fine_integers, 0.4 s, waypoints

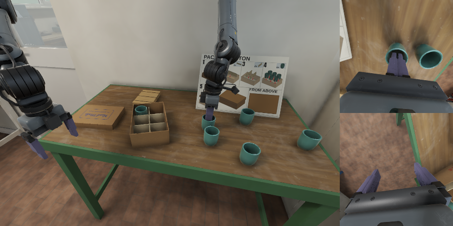R 227 -199 132, 0 0 -100, -73 69 0, 94. L 198 365 71, 0 0 -100, 86 -50 0, 4. Base. Camera 679 31 484, -78 25 -57, 32 95 -2
22745,-19885,13249,12431,-28826,50,9400,19767,36547,7149,27211,15662,-57,380,0,0,0

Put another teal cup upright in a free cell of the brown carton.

22748,-19880,13250,12433,-28827,44,9400,19749,36571,6286,27208,15673,-32,3080,-18,-15,1
